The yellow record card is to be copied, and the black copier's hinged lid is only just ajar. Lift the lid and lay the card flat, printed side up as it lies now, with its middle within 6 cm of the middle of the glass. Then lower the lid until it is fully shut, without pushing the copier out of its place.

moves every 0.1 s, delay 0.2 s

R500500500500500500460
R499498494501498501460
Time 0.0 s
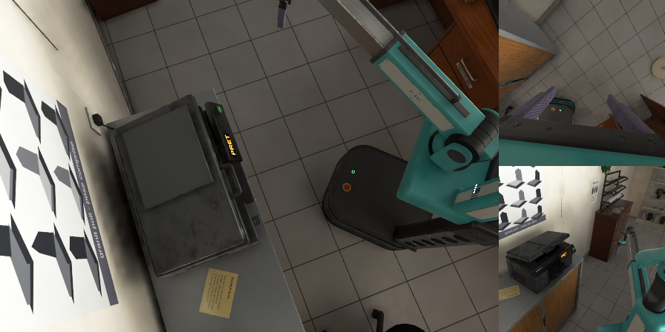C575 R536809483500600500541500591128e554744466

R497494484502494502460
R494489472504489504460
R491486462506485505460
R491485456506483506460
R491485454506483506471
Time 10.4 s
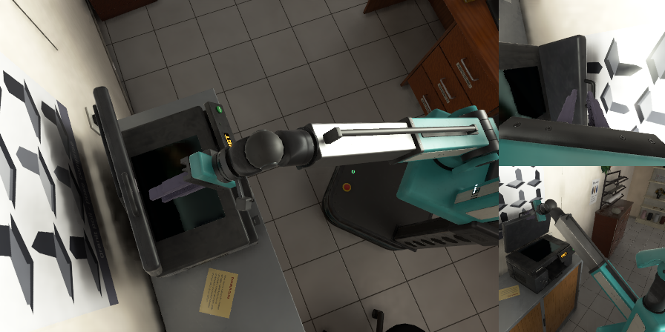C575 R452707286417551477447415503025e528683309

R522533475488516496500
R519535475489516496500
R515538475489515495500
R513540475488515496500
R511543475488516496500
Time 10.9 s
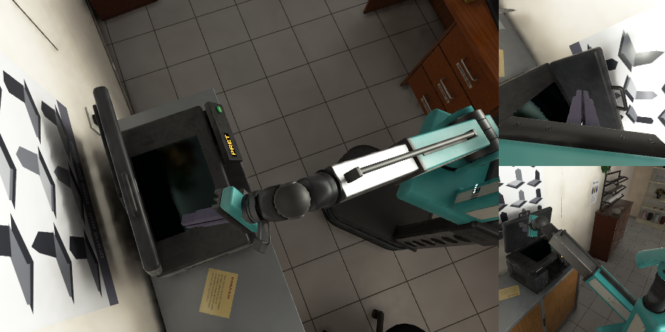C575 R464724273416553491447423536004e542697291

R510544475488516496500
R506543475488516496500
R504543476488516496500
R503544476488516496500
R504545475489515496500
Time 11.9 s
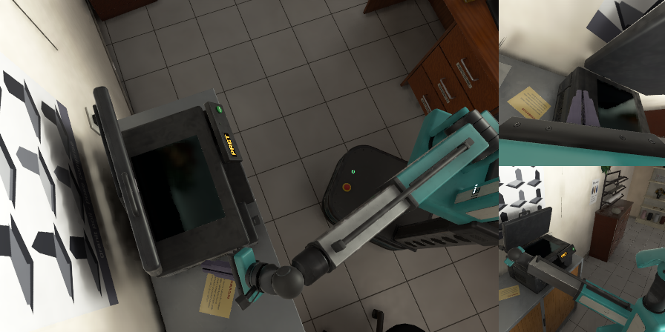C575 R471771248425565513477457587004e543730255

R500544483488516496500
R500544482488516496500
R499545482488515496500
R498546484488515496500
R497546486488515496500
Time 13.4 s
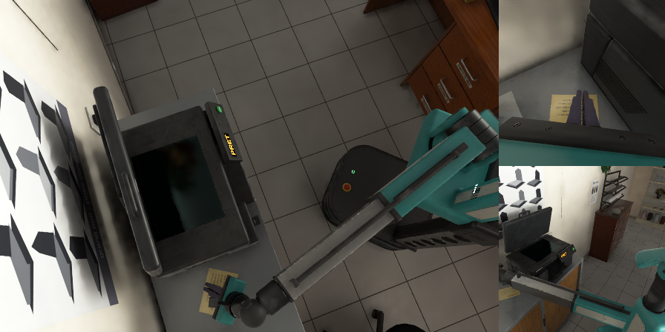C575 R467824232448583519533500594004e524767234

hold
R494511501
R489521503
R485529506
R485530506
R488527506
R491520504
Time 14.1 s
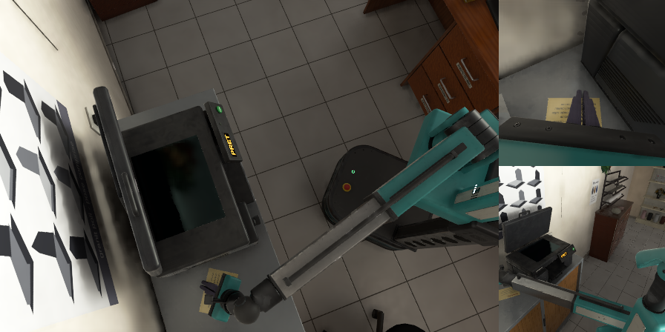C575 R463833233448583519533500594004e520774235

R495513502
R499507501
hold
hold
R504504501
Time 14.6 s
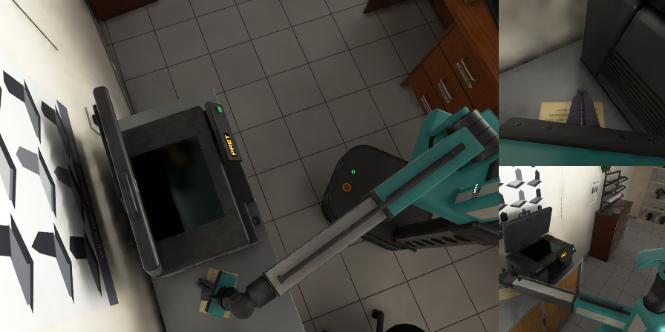C575 R460840235447583518533500594004e516782236

R509504501
R514504502
R519504502
R520504502500500498500
R520504501
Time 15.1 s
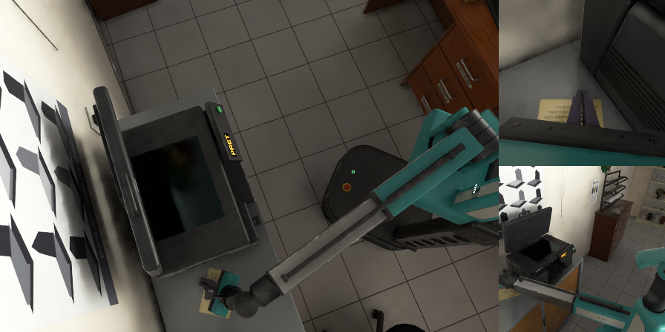C575 R462840235446582518533501594003e519782237

R518504502
R519504502
R520504501
R521504499
R519504498
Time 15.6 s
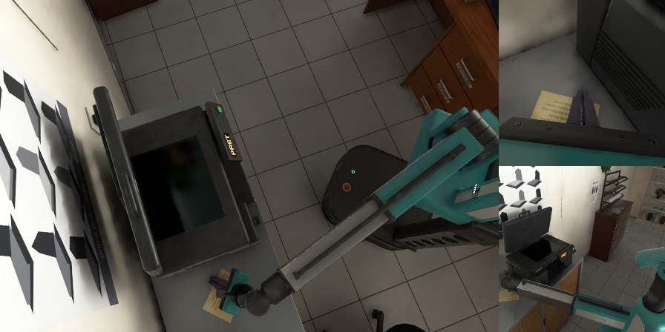C575 R470840237446582518533501595003e528782239

R516502498
R510495498
R507487497500499498500
R502482497500493497500
R501484496501486495500
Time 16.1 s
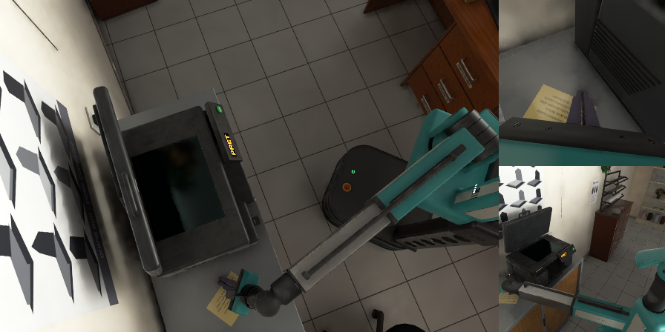C575 R477839236446582518532500595004e534782239

R501486496501483494500
R501486495501483494540
R502488495501483495540
R503489494502483495540
R503490494502483495540
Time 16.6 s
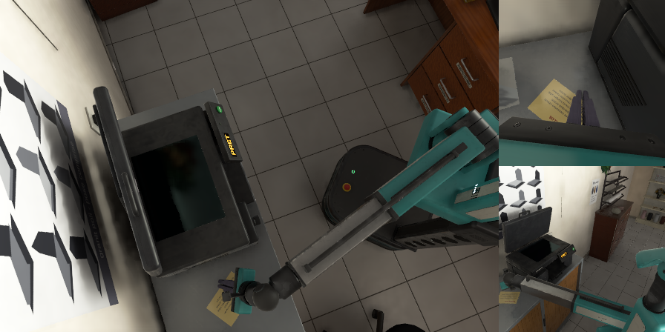C575 R478831234451587506507497600004e533772243

R503491494501483495540
R503493494501483495540
R503493493501483495540
R503494492501483495540
R504496493501483494525
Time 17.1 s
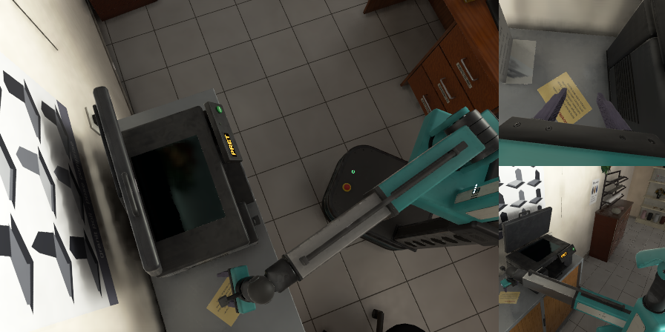C575 R480826230459591494475495597086e530765248

R505497492501482494500
R505498491501482495500
R505499491502483495500
R505500492502483495500
R505501491501483495500
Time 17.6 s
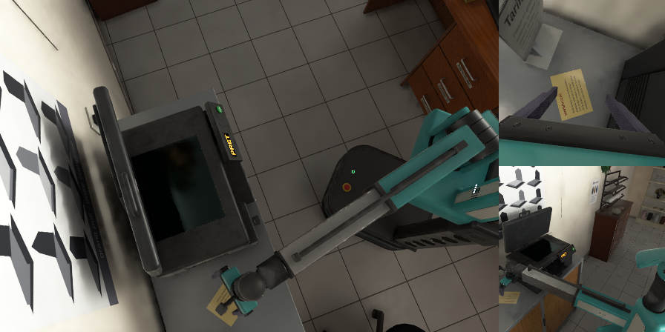C575 R482824226471595485445496583120e524761250

R506501492501484495500
R504501494501487496500
R503501496501491497500
hold
R501500499500499499500
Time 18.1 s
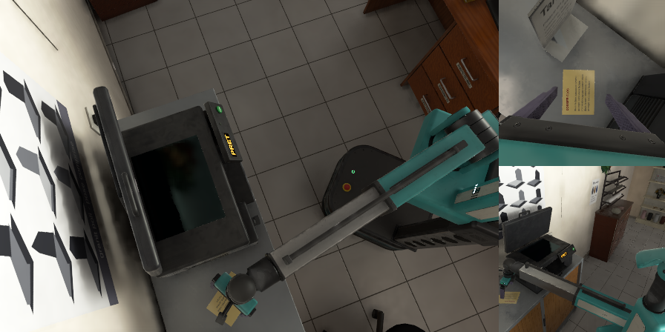C575 R485825222483597481424500565120e518759249

hold
hold
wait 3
R501510500500497500500
R502522499500494500500
R503530499500494500500
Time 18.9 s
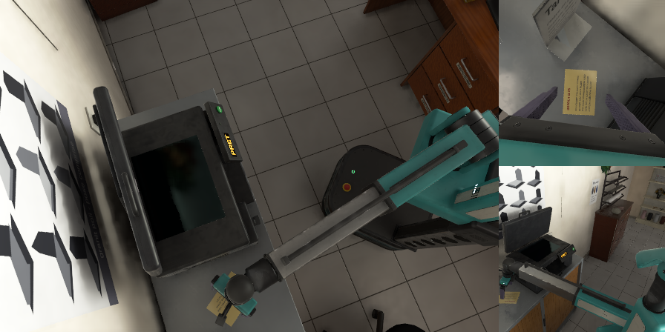C575 R485825222485597481423500563120e517759248

R502531500500496500500
R501526501500497500500
R500521501
R500513500
R500508500
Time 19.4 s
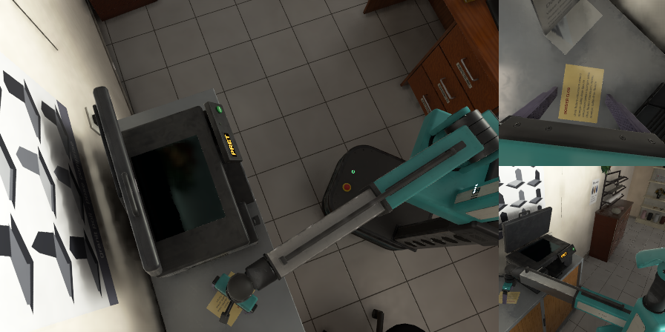C575 R486838222487597480417500557120e517771249

R500505500
hold
hold
R500505500500500500497
hold
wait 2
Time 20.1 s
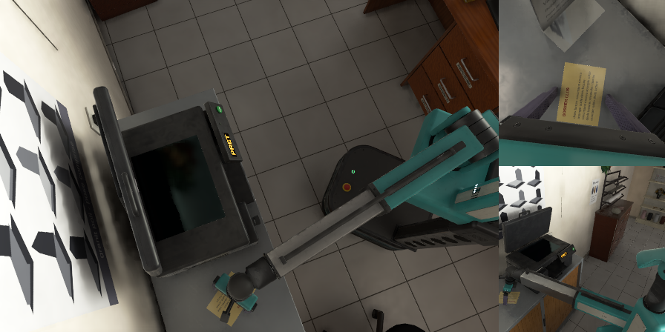C575 R486841222486597480417500556119e517774249

R500505500500500500497
hold
R500505500501500499497
hold
R499505500500500500497
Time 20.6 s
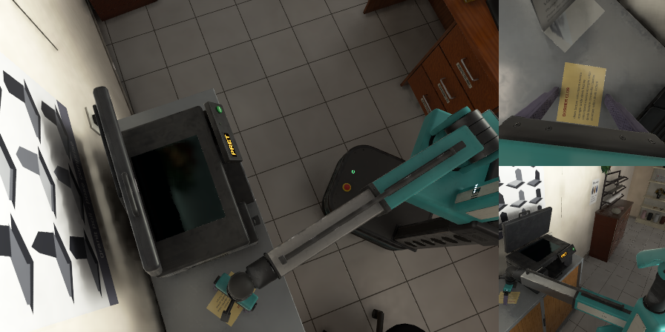C575 R486841222486597479417500556114e517774249

hold
R499505500500500500497
hold
R499505500500500500497
hold
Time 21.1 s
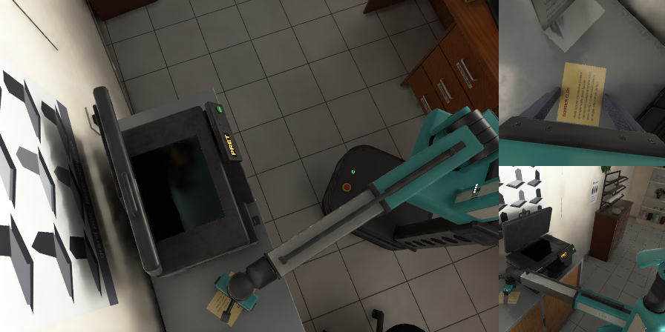C575 R486841222486597480417500556107e517774249

R500505500500500500497
hold
R500505500501500499497
hold
R500505500500500500497
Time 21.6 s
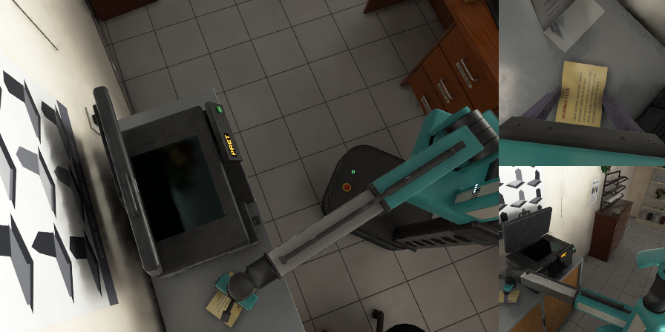C575 R486841222486597479417500556102e517774249

hold
R500505500500500500497
hold
R500505500501500499497
hold
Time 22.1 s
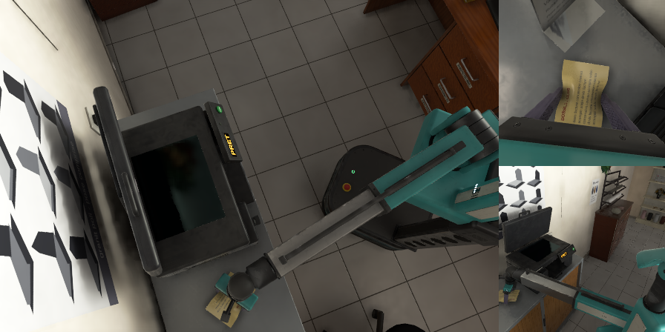C575 R486841222486597479417500556095e517774249

R499505500500500500497
hold
R500505500500500500497
hold
R500505500500500500497
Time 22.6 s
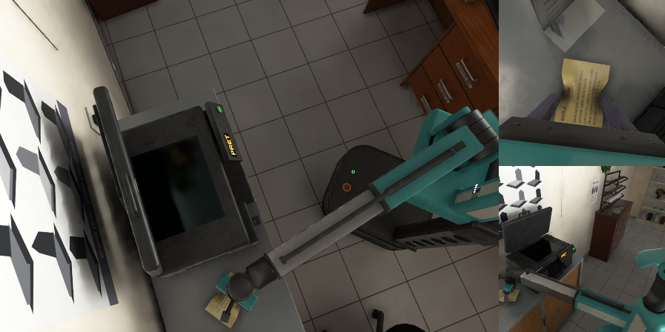C575 R486841222486597480417500556090e517774249

hold
R499505500501500499497
hold
R499505500500501500497
hold
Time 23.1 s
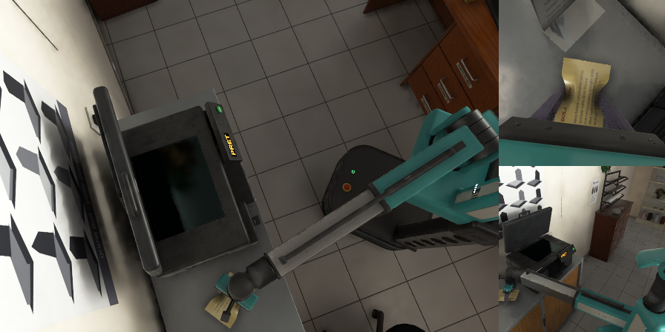C575 R486841222487597480417500556081e517774249

R500505500500500500497
hold
hold
hold
hold
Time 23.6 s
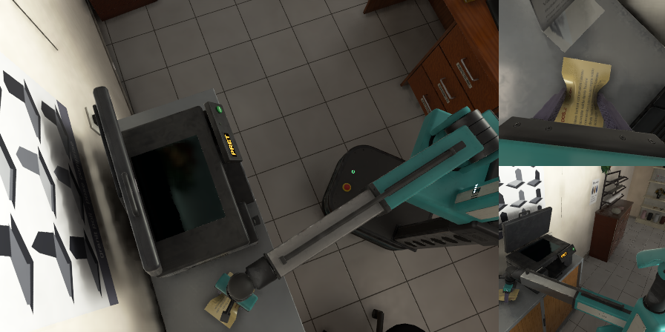C575 R486841222486597480417500556076e517774249

hold
R500502500
R500497500
R501487499
R502478499
R501475500
R500478500
R500488500
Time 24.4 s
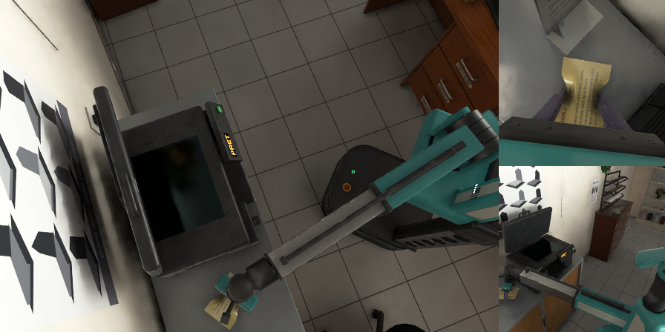C575 R487835221486597480417500556076e517770248

R500496500
hold
hold
R498487501500502500500
R497473503500505500500
R495458507500509500500
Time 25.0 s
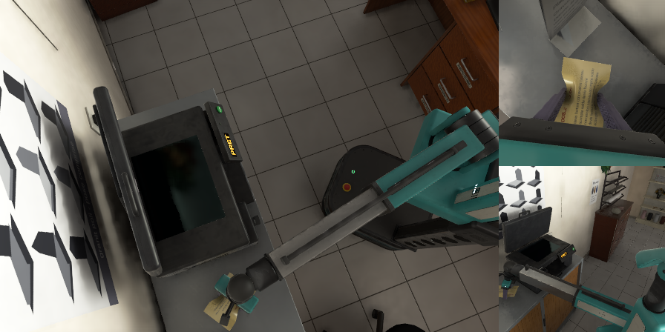C575 R487831221487597480417500556076e517765248

R493449509501511500500
R492443509501512500500
R493443508501513500500
R493444509501514500500
R492446511501514500500
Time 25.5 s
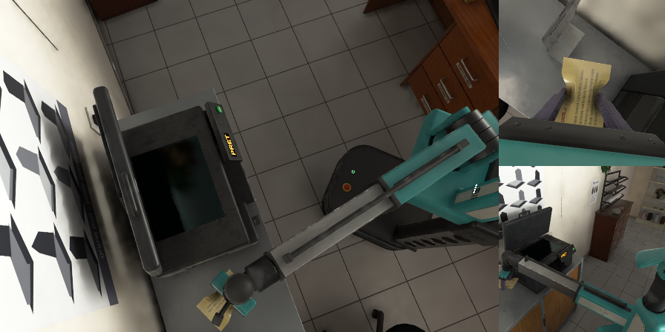C575 R484808225484597483427500569076e516745249

R490450520500515500500
R488455531500515500500
R486466542500513500500
R484479549500510500500
R482491553500508500500
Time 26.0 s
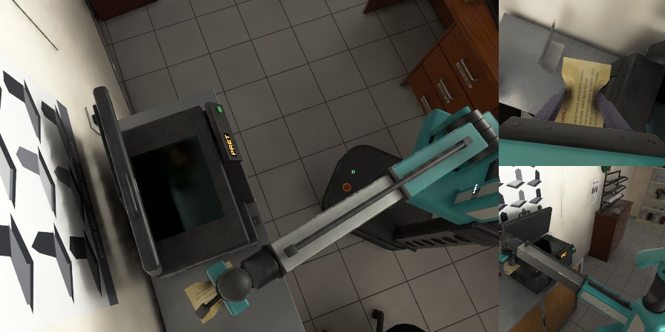C575 R479781234480597489448499586076e514720254

R480497554500506500500
R480498554500504500500
R480499554500503501500
R480501554500502501500
R480504553500502500500
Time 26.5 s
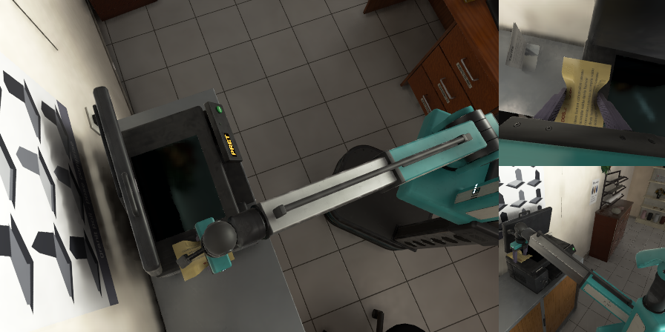C575 R469775261479597491461500592076e506715276

R481506553
R482506554500501500500
R482508554
R481511553500501500500
R484514544
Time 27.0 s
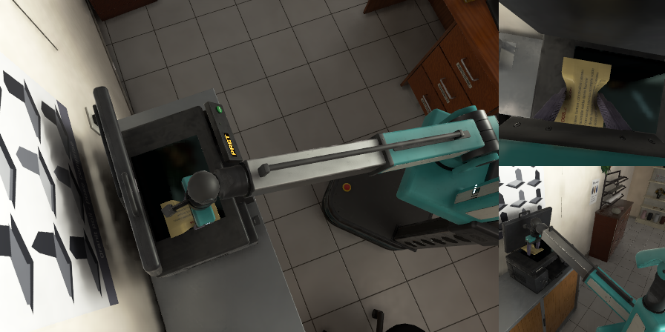C575 R459777290478597491464500593076e497717302

R489514533
R494513519
R497510508
R498506503
hold
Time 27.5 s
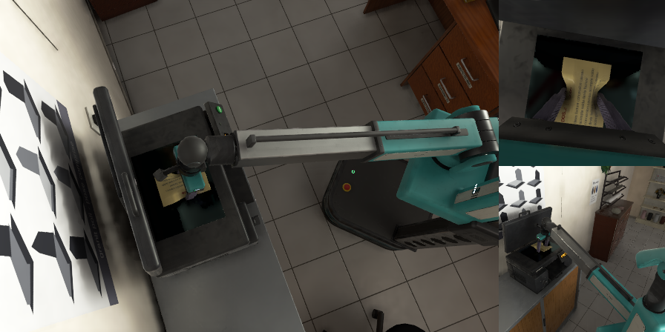C575 R451783310478597491464501593076e490723320

hold
hold
R500502500500500500540
R500502500500500500540
R500502500500500500540
